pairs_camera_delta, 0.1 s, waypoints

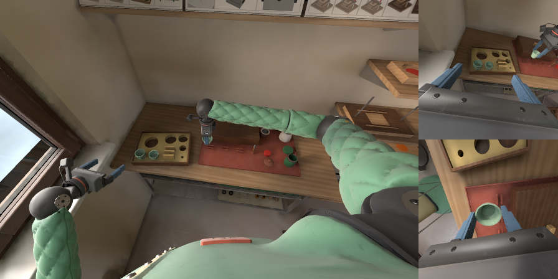R -13 -9 904, 0 61 79, 2 -79 61, 55. L -395 101 654, 19 -36 91, 98 18 -13, 110. Base. Head -13 52. Camera 866, 0 -61 -79

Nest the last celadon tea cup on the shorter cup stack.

R: position x=-66 y=+7 z=-6 rotation rx=+0.2 ry=+0.0 rz=-0.1 grip=-4 | L: position x=+0 y=+0 z=+0 rotation rx=+0.0 ry=-0.1 rz=-0.1 | base forward=+0 left=+0 turn_left=+0.0 | head pan=+0.1 tilt=+0.0
